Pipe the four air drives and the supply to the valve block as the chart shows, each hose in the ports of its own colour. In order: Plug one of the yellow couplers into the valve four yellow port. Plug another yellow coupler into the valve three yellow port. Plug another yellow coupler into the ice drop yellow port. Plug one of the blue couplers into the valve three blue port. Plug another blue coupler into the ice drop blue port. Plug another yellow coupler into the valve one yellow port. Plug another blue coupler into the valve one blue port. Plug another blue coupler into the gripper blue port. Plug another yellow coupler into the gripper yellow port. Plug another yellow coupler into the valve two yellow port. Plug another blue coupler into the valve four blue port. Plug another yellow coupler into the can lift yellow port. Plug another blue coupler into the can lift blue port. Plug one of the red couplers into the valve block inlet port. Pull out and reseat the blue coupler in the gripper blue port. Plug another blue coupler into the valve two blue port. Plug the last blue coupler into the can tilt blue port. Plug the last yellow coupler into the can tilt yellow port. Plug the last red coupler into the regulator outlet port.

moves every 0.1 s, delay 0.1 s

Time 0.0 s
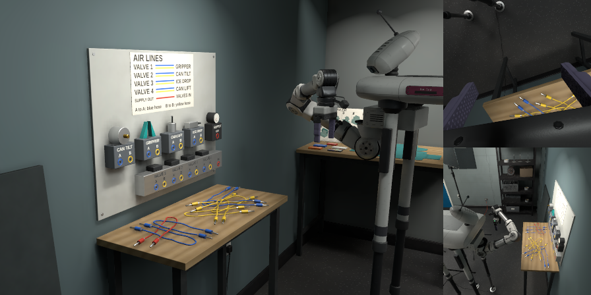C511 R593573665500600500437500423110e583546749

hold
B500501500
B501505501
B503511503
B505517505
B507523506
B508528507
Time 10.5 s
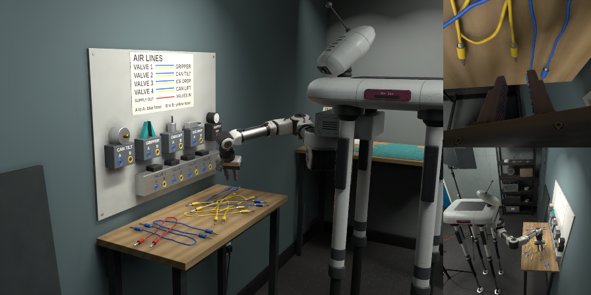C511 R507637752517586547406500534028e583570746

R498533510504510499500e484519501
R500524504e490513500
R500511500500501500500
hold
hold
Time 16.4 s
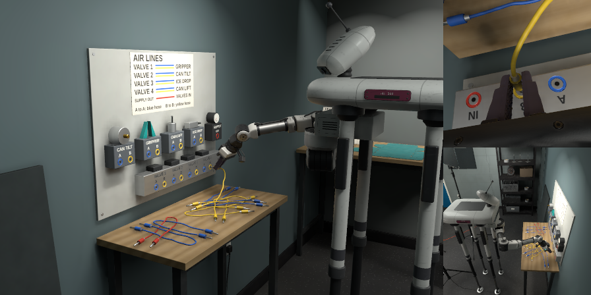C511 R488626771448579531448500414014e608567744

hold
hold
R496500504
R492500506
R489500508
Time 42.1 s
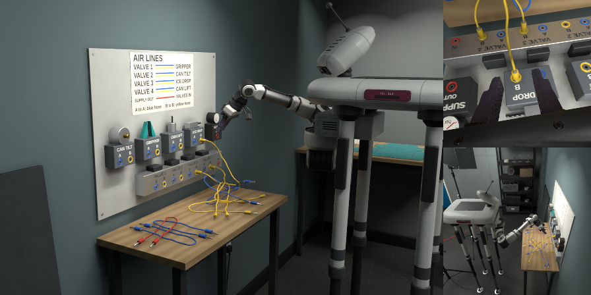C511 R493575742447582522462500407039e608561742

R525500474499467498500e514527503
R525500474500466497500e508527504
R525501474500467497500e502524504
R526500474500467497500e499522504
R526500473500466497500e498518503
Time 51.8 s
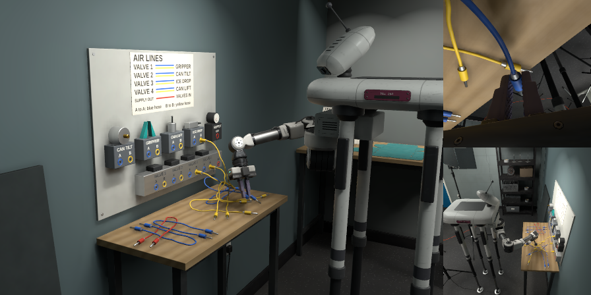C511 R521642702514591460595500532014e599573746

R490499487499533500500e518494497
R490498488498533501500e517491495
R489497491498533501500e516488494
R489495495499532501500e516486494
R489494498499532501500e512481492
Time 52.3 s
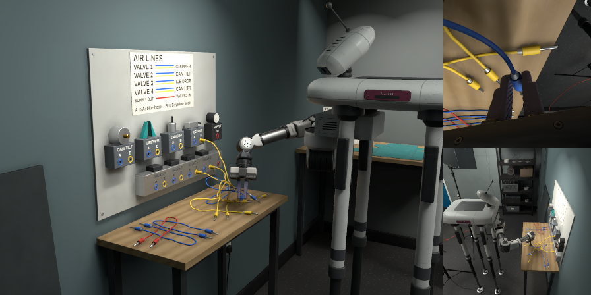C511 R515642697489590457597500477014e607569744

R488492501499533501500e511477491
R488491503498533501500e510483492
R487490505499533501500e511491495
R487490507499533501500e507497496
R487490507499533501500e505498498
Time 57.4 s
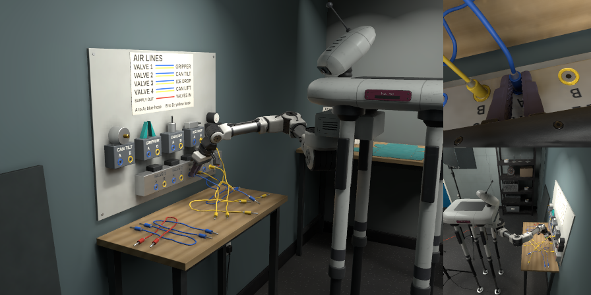C511 R461626736456586527448500414014e574568744

hold
hold
R497500502e500496499
R500500501501500501513
R501500500
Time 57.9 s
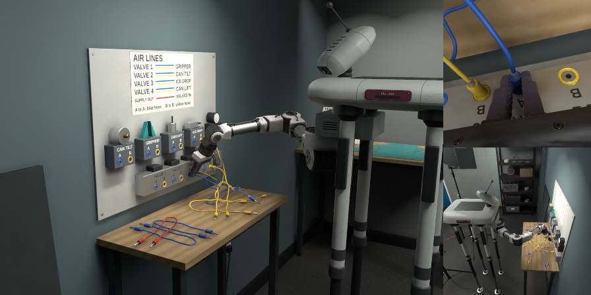C511 R461626736456586527448500414014e574568744

hold
hold
hold
hold
hold
hold
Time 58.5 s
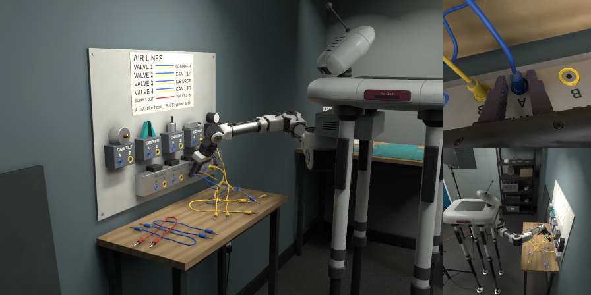C511 R462626736455585527448500414027e574567744

R504494498
R509487495
R517475490
R525466486e522479497
R529456482500502500500e523484498
R530450482499506499504e518487497
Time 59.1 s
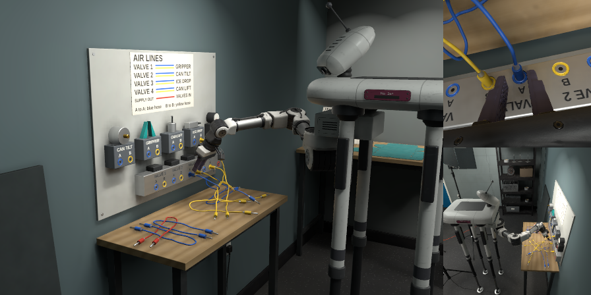C511 R468618732455585527448500414027e580562744

R523445486498512497500e502491497
R515441492497519496507e486487494
R511441497496524495500e478480490
R514445501495528494500e482471486
R526456505494530495500e495470486
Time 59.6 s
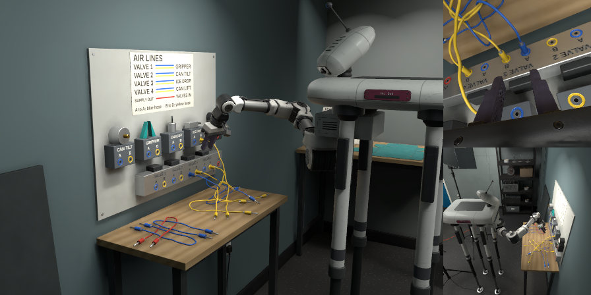C511 R478590726466588533430500429034e580555741

R538468508493531496500e510475489
R550481512493531496500
R556489513493530497500
R561496513493529498500
R563500513492529498500e547499498
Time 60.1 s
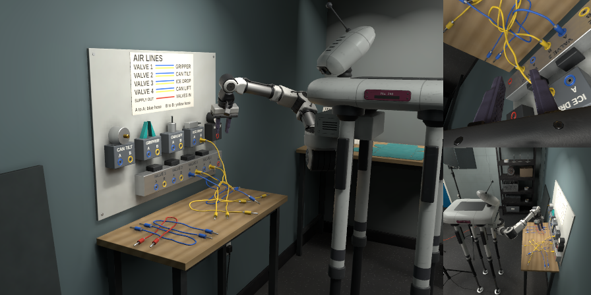C511 R498576730490594534404499473034e587545737

R564502514492529499500e551501496
R562503513492529500500e549510498
R557511512492530501500e546517499
R550519511492530501500
R540530509492531502500
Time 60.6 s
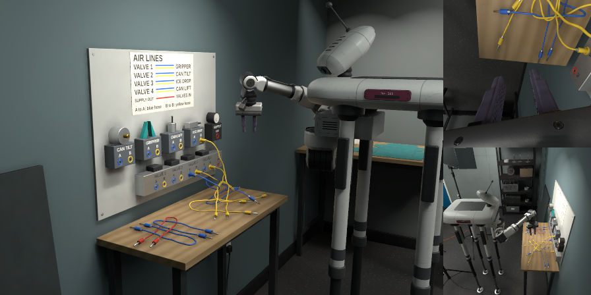C511 R528577736504598522403499522034e611548736

R530539506493530503500
R518551504493530504500
R510558502494529505500e522524499
R504562501495529506500
R501563500496528506500
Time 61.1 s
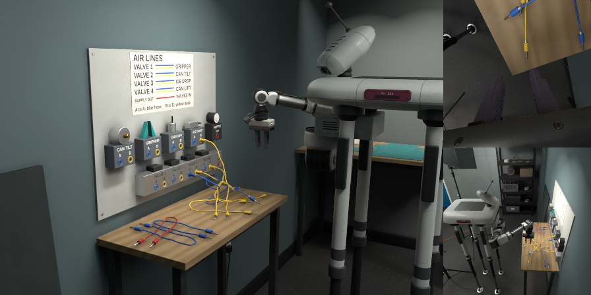C511 R542598739505600506427500568034e627559735

R499563499496527506500
R499562499496525506500e515530500
R499555499497520506500
R499545498499514504500
R491531491500507502500
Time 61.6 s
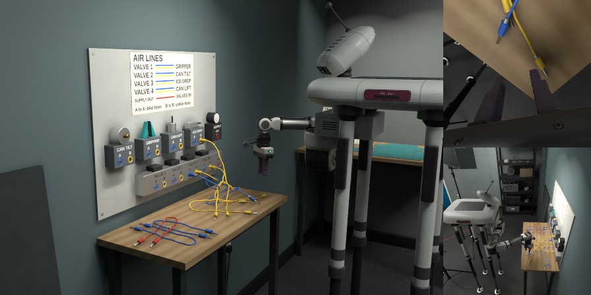C511 R542629739497600499464500593034e634574735

R483519485
R481509483
R486503486
R492500492
hold
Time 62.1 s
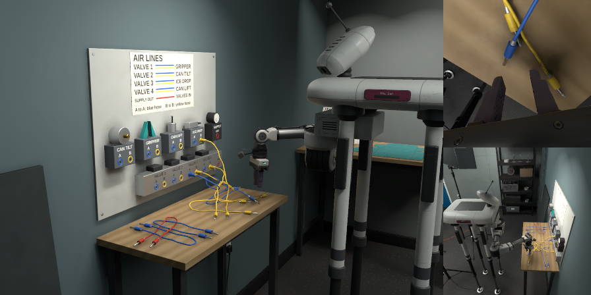C511 R535639733495600499469500595034e628579739

hold
hold
R499505499500499500503
R498511498500497499506
R495520497500495498500e491504505
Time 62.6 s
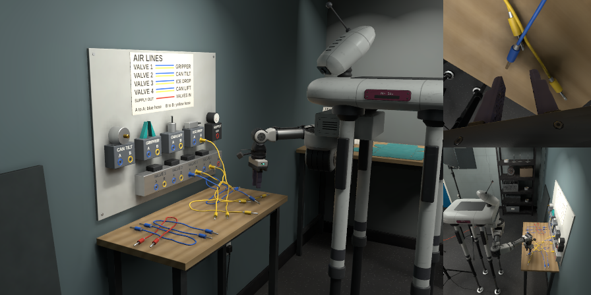C511 R534640732495600499469500595034e627579739

R493525496501494498500
R491526495501495499500
R491522495
R492516496
R494512497
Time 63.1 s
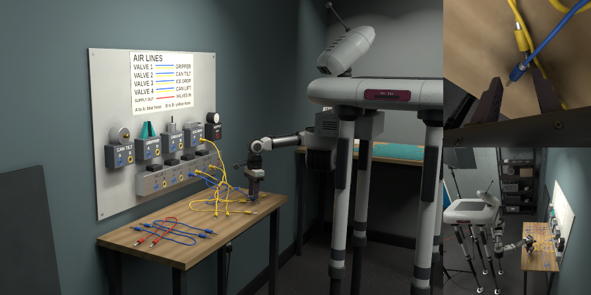C511 R531651730498600499462500592040e622583742

R496506498500500500500
hold
hold
R500500501500500500460
hold
R500500500
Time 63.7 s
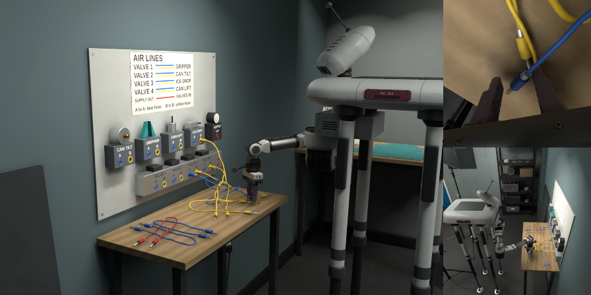C511 R529653730498600499462500592040e620585743

hold
hold
hold
hold
hold
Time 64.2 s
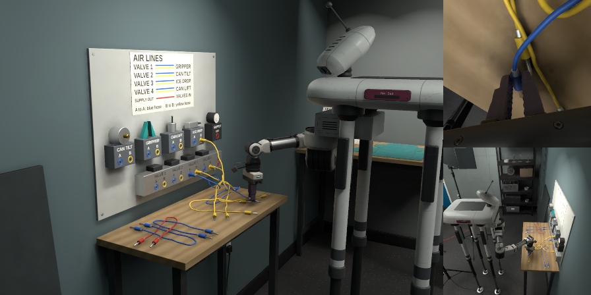C511 R529653730498600499462500592014e619585743

hold
hold
R502494501
R504487504
R511484511
R517484517e521488491
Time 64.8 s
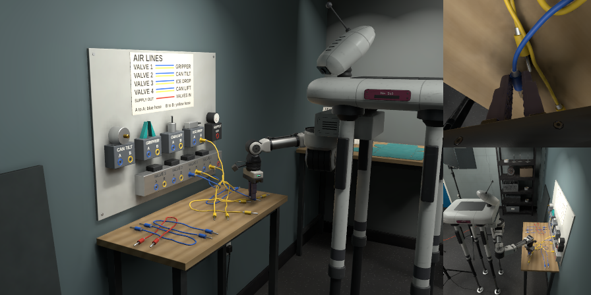C511 R530651730498600499462500592014e621584743

R518475517
R513461512
R507447506500497499500
R503439502501494498500
R500435500501487497500e493467497
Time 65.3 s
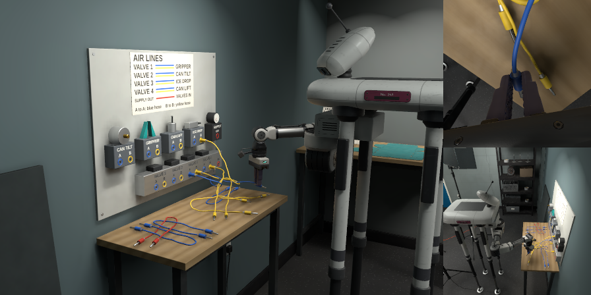C511 R537635737497600499461500592014e628576738

R499436500502480496500e489468498
R500440500503473495500e487471498
R500445500503470495500e487476498
R500447500504468495500
R499449500505468495500
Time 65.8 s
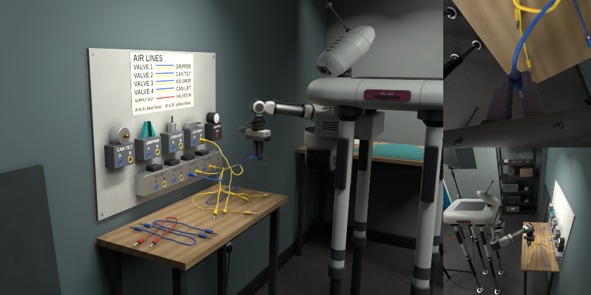C511 R537604737503600504431499572014e624561737

R495454499505468496500
R490459497505468497500e486477496
R484466496505468498500e486473493
R478472495506468498500e481478496
R470480493506468499500e474491503
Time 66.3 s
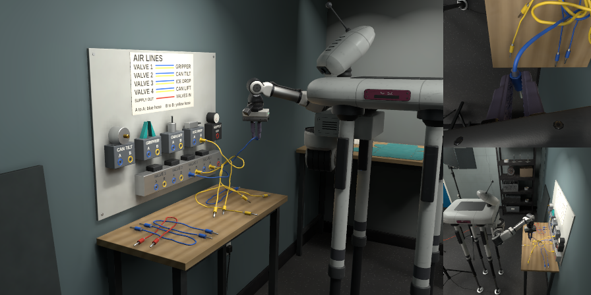C511 R533582736504599516403500525014e617550735

R462487492506468500500
R456493490506468501500
R453497489506468502500
R452500489506468502500e466506507
R452503490505468503500e469507506
